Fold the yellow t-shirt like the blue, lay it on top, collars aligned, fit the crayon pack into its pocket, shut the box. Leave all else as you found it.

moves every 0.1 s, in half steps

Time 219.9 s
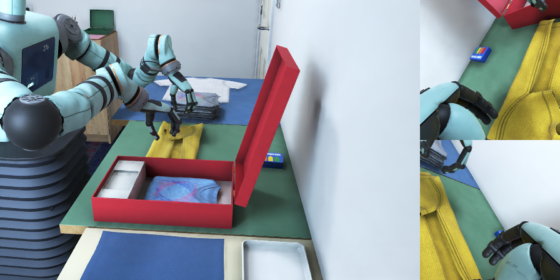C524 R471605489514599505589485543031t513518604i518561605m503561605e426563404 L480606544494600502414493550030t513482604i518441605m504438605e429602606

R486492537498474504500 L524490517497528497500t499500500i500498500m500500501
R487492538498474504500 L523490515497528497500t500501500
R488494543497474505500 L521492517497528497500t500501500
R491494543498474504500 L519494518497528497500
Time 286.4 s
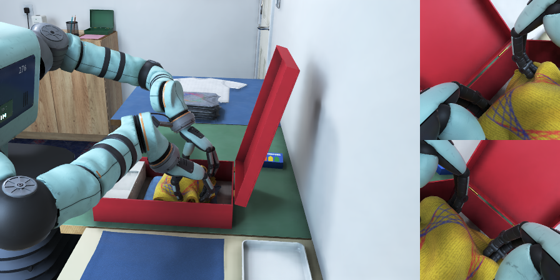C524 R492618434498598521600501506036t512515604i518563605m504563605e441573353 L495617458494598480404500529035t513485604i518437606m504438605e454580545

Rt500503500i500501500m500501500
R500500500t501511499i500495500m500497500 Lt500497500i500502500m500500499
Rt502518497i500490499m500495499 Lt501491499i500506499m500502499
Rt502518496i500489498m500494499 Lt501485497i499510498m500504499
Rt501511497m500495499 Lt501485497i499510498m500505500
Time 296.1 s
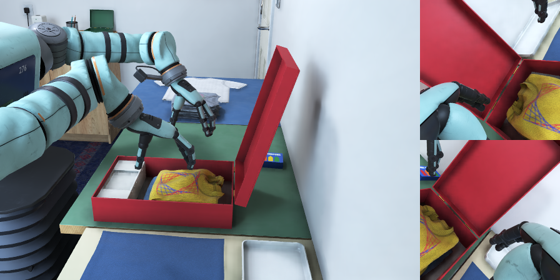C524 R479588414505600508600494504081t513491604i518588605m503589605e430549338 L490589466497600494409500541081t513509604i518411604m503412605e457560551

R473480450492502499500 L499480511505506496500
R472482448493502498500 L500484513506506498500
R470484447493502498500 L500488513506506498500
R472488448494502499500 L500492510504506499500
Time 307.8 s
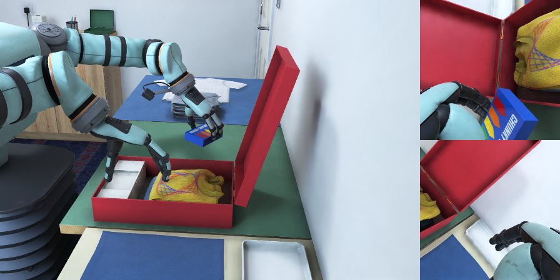C524 R470584396507600500600493502081t513491604i518588605m503589605e411541328 L496596476512593534417490556054t513493604i518426605m503426605e458563547

L471494483500482503500
L472496484500482503500
L470496485501480502500
L470496485501480502500
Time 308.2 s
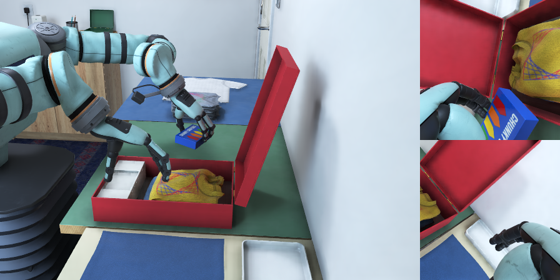C524 R470584396507600500600493502081t513491604i518588605m503589605e411541328 L491596473506593536411489544054t513493604i518426605m503426605e460560543

L472496487503482503500
L470496485503482503500
L469496484501480502500
L469496484500480503500
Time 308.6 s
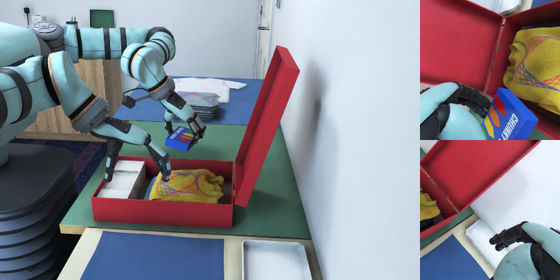C524 R470584396507600500600493502081t513491604i518588605m503589605e411541328 L485596470499593537406487530054t513493604i518426605m503426605e463554536

L469496484500482503500
L470496485501482502500
L469496484501482502500
L469496484501482502500
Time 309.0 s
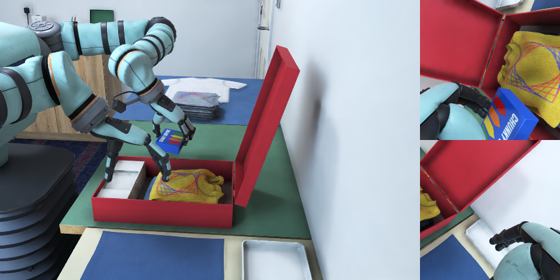C524 R470584396507600500600493502081t513491604i518588605m503589605e411541328 L478596466493592537402485517054t513493604i518426605m503426605e465546529

L472496484500482503500
L476496486500484503500
L482496491501488502500
L490496498
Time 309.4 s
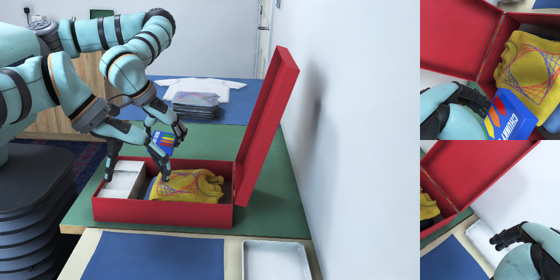C524 R470584396507600500600493502081t513491604i518588605m503589605e411541328 L474596463488592537401484506054t513493604i518426605m503426605e465540522

hold
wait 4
L498498501
hold
hold
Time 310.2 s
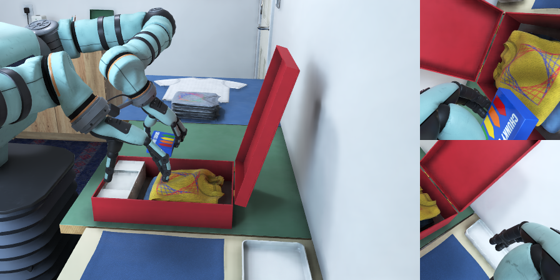C524 R470584396507600500600493502081t513491604i518588605m503589605e411541328 L474596463487592537401484506054t513493604i518426605m503426605e465540521

hold
Lt499490499 B497497500
B487490500
B475481500
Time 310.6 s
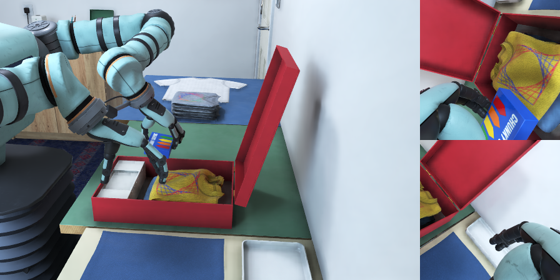C524 R468584394507600500600493502081t513491604i518588605m503589605e408541326 L471597461487592536402483506054t513492604i518426605m503426605e462540520

B466473500
B463470499
B466473499
B474480500
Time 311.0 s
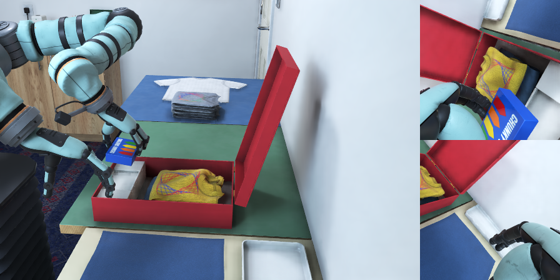C524 R449583381508600501600492502081t513491604i518588605m503589605e392541315 L452595448488592537401485506054t512493604i518426605m503426605e447539508

B486490500
hold
hold
hold
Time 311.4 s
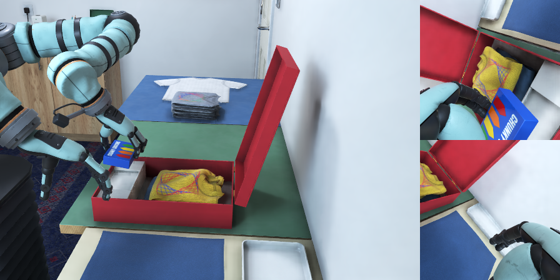C524 R449584382507600500600493502081t513491604i518588605m503589605e389542313 L453597449487592536402483506054t512492604i518426605m503426605e443540507

hold
hold
hold
hold
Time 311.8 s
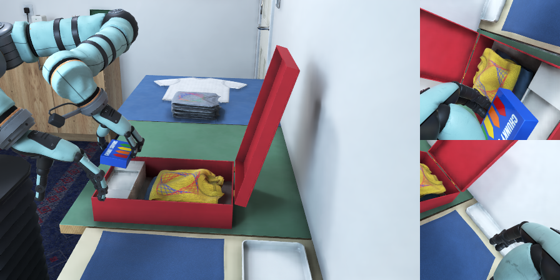C524 R448584380508600500600492502081t513491604i518588605m503589605e388541313 L451596447488592537401484506054t512492604i518426605m503426605e443540506

hold
hold
L496502501
L496508501
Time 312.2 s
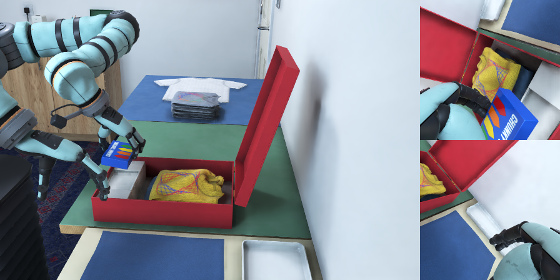C524 R448584381507600500600493502081t513491604i518588605m503589605e388541313 L451597448487592537402484506054t512492604i518426605m503426605e443540506

L498514501t501490500
L501520502
L501522502
L500522500
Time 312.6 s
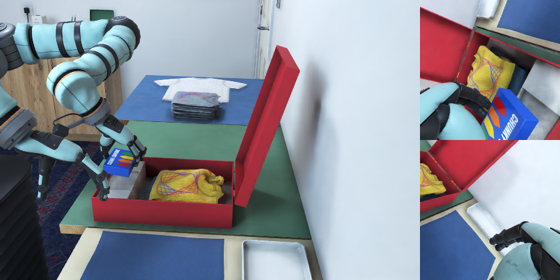C524 R448584381507600500600493502081t513491604i518588605m503589605e388541313 L452602447487592537402484506054t513493605i518426605m503426605e444544506

L499524498
L497522500
L498516501
L498510501
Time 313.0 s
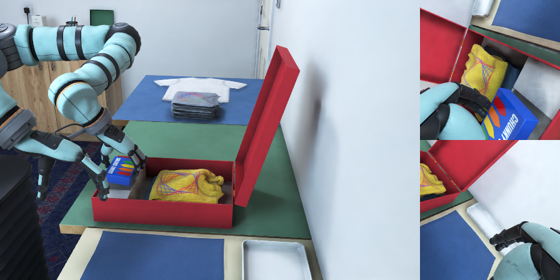C524 R448584381507600500600493502081t513491604i518588605m503589605e388541313 L452607447487592537402484506054t513493605i518426605m503426605e444548505

L497504503
hold
hold
L498498501
Le500514503
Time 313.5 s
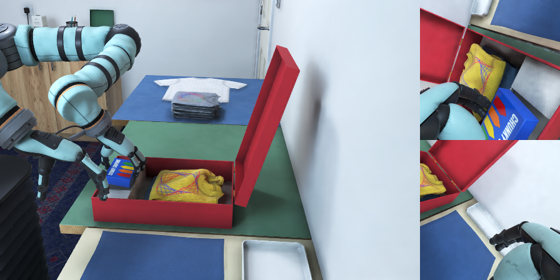C524 R448584381507600500600493502081t513491604i518588605m503589605e388541313 L452608447487592537402484506054t513493605i518426605m503426605e444548505

L500500503
L500502503
L500502503
L500500503
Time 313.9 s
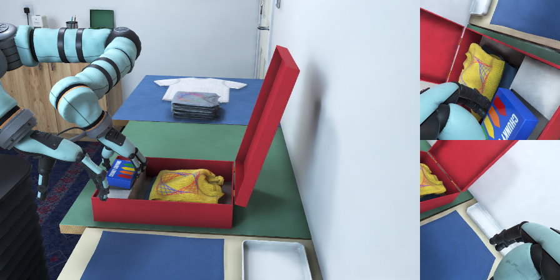C524 R448584381507600500600493502081t513491604i518588605m503589605e388541313 L452609447487592537402484506054t513493605i518426605m503426605e444550505

L498500501
L497500503
L497500503
hold
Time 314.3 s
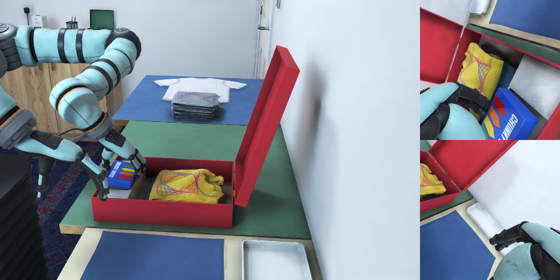C524 R448584381507600500600493502081t513491604i518588605m503589605e388541313 L452610447487592537402484506054t513493605i518426605m503426605e444551506

L498500501
L498500501
L498500501
L498502501
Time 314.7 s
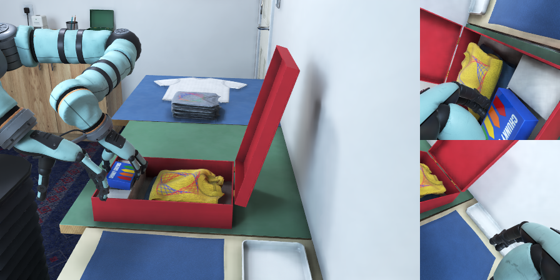C524 R448584381507600500600493502081t513491604i518588605m503589605e388541313 L452610447487592537402484506054t513493605i518426605m503426605e444551505

hold
L500500503
L500500503
L498496501
hold
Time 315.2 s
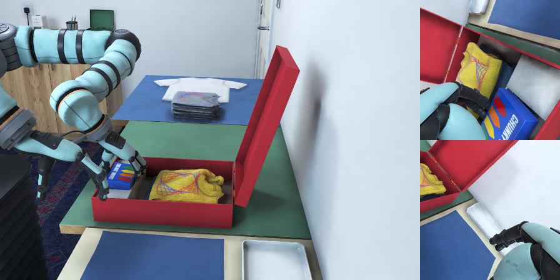C524 R448584381507600500600493502081t513491604i518588605m503589605e388541313 L452611447487592537401484506054t513493605i518427605m503427605e444552505

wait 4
Lt500494500i500503500m500502500
Lt500499500i500501500m500501500
Lt500501500i500499500m500499500
Lt500501500i500498500m500498500
Lt500502500i500498500m500497500
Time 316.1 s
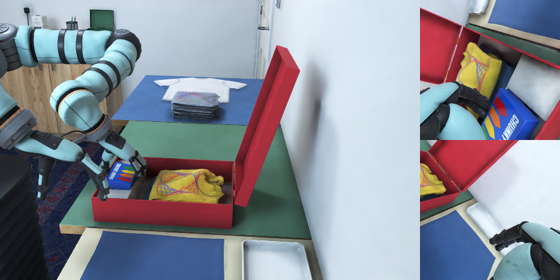C524 R448584381507600500600493502081t513491604i518588605m503589605e388541313 L452611447487592537401484506058t513495605i518425605m503425605e444552505

Lt500502500i500497500m500497500
Lt500506500i500495500m500496500
Li500496500
Li500498500
hold
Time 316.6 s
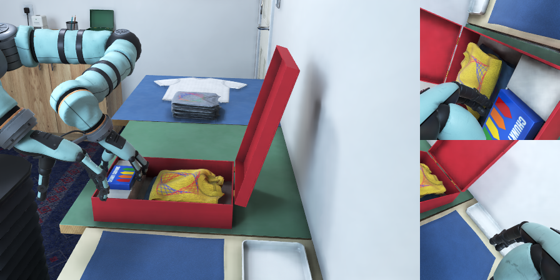C524 R448584381507600500600493502081t513491604i518588605m503589605e388541313 L452610447487592537401484506068t513501605i518420605m503421605e444552505

hold
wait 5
L497482503
L497466503
L501454504494498499500
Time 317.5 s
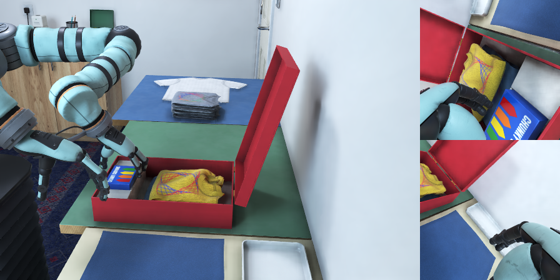C524 R448584381507600500600493502081t513491604i518588605m503589605e388541313 L452607447487592537401484506068t513501605i518420605m503421605e444548505

L503448507490498500500
L508452517484496500500
L516456523479494499500
L524460530477492500500e489516563
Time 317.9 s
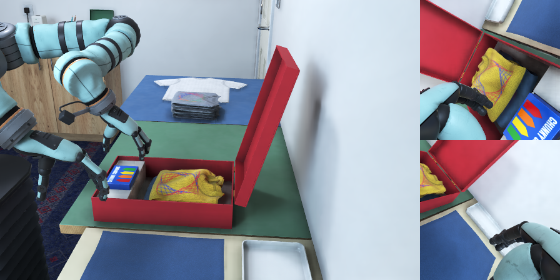C524 R448584381507600500600493502081t513491604i518588605m503589605e388541313 L455597450487596525401485505068t513501605i518420605m503421605e442544514

L531464532477492500500e486522565
L535466534477494500500
L536466535477494500500
L536466535474492500500
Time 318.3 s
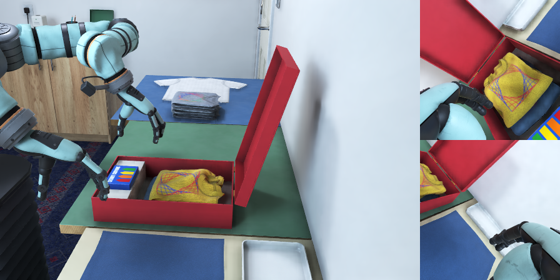C524 R448584381507600500600493502081t513491604i518588605m503589605e388541313 L462590456486599507401486503068t513501605i518420605m503421605e438548529

L536468535476492499500
L535470534476492499500
L535470531476494499500
L537470530476494499500
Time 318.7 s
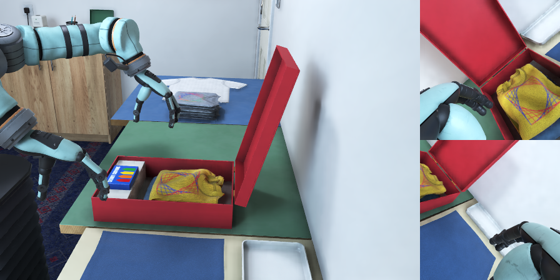C524 R448584381507600500600493502081t513491604i518588605m503589605e388541313 L471583463487598487401486500068t513501605i518420605m503421605e432550540

L537470530476492499500
L538472531477492500500
L538472531477494500500
L540470527476494499500
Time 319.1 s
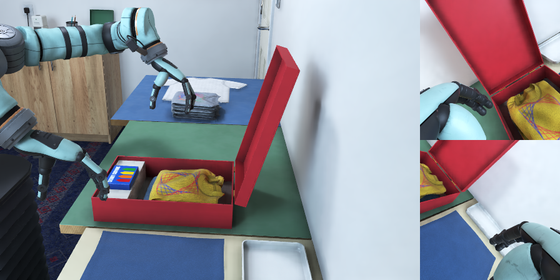C524 R448584381507600500600493502081t513491604i518588605m503589605e388541313 L480577470488594469401486497068t513501605i518420605m503421605e428553546

L541470526476492499500e490520513
L542472523476492499500
L543474522476492499500
L543474522476492499500
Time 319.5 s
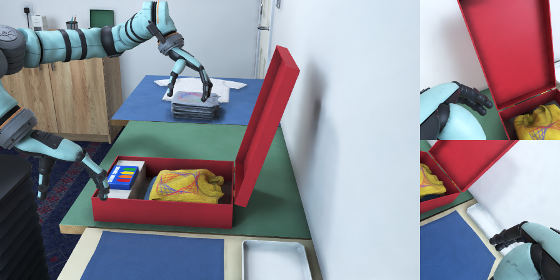C524 R448584381507600500600493502081t513491604i518588605m503589605e388541313 L490571474490587451401486494068t513501605i518420605m503421605e426556549

L542476523476492499500
L542474520476492499500
L542474515476492499500
L541476513476494499500
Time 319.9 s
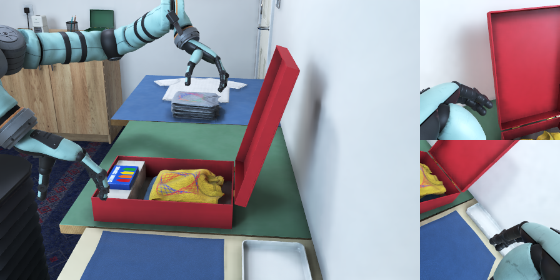C524 R448584381507600500600493502081t513491604i518588605m503589605e388541313 L500566478494576436402484491068t513501605i518420605m503421605e426558548

L541478513476494499500
L542478510476492499500
L542478507476492499500
L544478503476492499500
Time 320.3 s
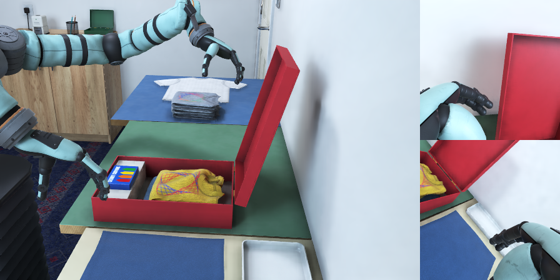C524 R448584381507600500600493502081t513491604i518588605m503589605e388541313 L510561481497563422402483490068t513501605i518420605m503421605e428561545

L547476501476492499500
L547478498476492499500
L547482495476490499500
L549480494476490499500
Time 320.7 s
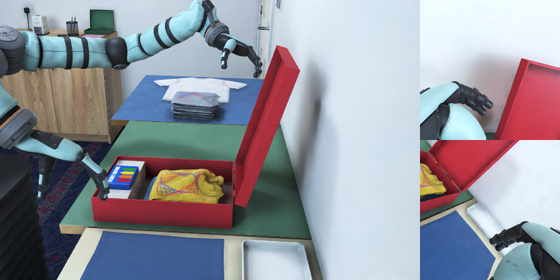C524 R448584381507600500600493502081t513491604i518588605m503589605e388541313 L521557480502548412403481487068t513501605i518420605m503421605e433562538

L551478493476492499500
L549480491476492499500
L548482490478492498500
L538484490480492498500
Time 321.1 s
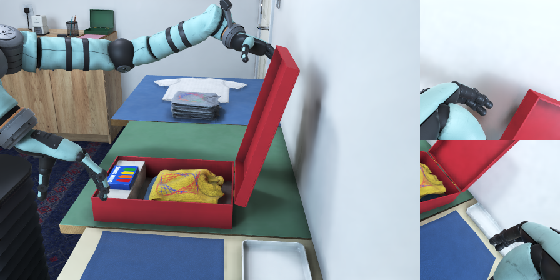C524 R448584381507600500600493502081t513491604i518588605m503589605e388541313 L533553479507531405403479486068t513501605i518420605m503421605e438561528

L527490492487494500500
L512494496494496499500
hold
L496496501
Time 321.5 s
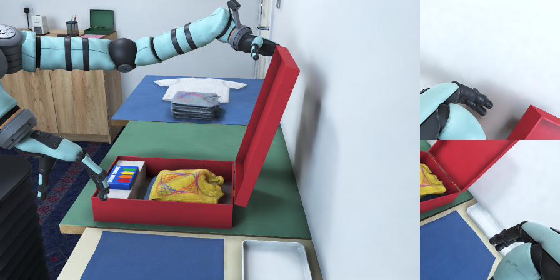C524 R448584381507600500600493502081t513491604i518588605m503589605e388541313 L537552477510525404404478485068t513501605i518420605m503421605e440560524

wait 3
L496496501
hold
hold
L495496494t500497500i500502500m500503500
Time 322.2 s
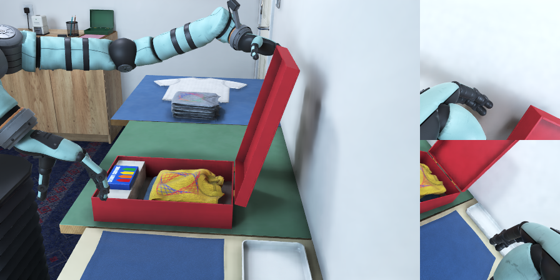C524 R448584381507600500600493502081t513491604i518588605m503589605e388541313 L537551478510525404404479484068t513501605i518420605m503421605e440560524

L496496485t500492500i500508500m500509500
L497494477t500497500i500501500m500501500
L497494471499500498500t500495500i500503500m500502500
L498494468t500499500i500502500m500502500
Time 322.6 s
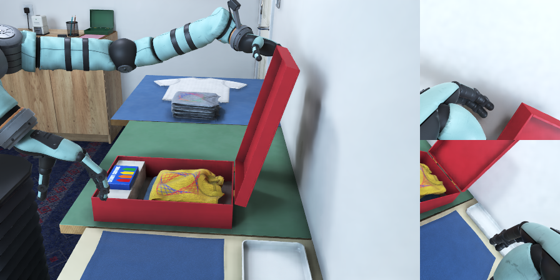C524 R448584381507600500600493502081t513491604i518588605m503589605e388541313 L537551473510525404404479485059t513496605i518424606m503425605e440560522

L497496467t500496500i500504500m500505500
L498496468t500496500i500504500m500505500
L497496471t500496500i500504500
L497496477t500498500i500501500m500501500
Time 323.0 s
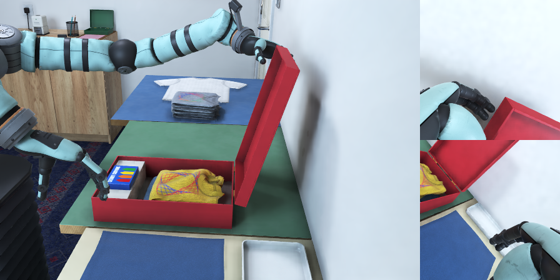C524 R448584381507600500600493502081t513491604i518588605m503589605e388541313 L538551466510525404403479485050t513492605i518429605m503430605e441560519

L496496485t500494500i500504500m500502500
Lt500499500i500501500m500501500
L497496500t500496500i500504500m500502500
Lt500501500i500500499m501500500
